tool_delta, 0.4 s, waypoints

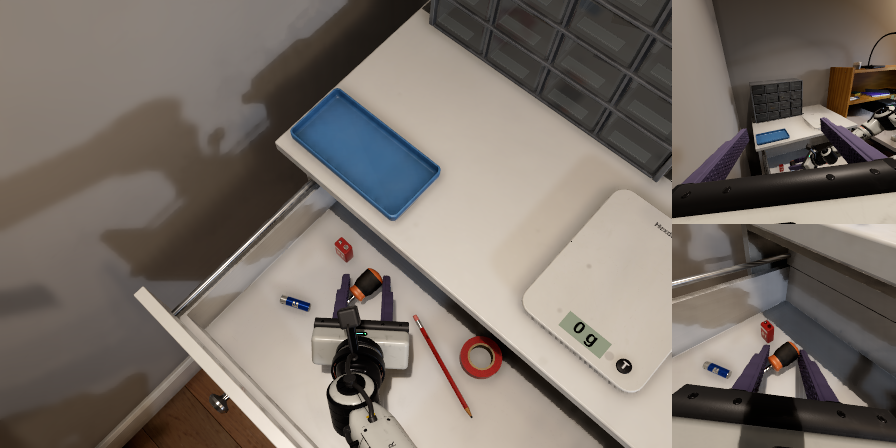R -24 972 291, 5 63 77, 100 1 -7, 51. L -370 489 145, 86 17 47, 49 -10 -87, 128. Camera 1019, -7 92 38, 100 7 0

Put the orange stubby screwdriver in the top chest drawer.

R481502518500500500490 L500500500
